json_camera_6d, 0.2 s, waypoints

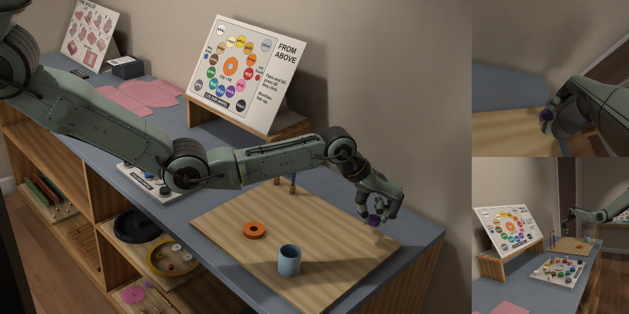R 355 153 1205, 2 86 52, 100 -5 3, 12, tips 19 34 148, 21 77 150, 8 53 79, -13 49 71. Base. Camera 831, 2 -86 -51
{"arm": {"position": [0.355, 0.153, 1.205], "rotation": [-0.052, -0.516, 0.855, 0.998, -0.047, 0.033], "gripper": 0.012, "thumb": [0.019, 0.034, 0.148], "index": [0.021, 0.077, 0.150], "middle": [0.008, 0.053, 0.079], "ring": [-0.013, 0.049, 0.071]}, "base": [0.000, 0.000, 0.000]}

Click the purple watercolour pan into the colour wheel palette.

{"arm": {"position": [0.354, 0.151, 1.205], "rotation": [-0.052, -0.516, 0.855, 0.998, -0.046, 0.033], "gripper": 0.000, "thumb": [0.021, 0.049, 0.144], "index": [0.023, 0.061, 0.145], "middle": [0.008, 0.053, 0.076], "ring": [-0.013, 0.050, 0.068]}, "base": [0.000, 0.000, 0.000]}
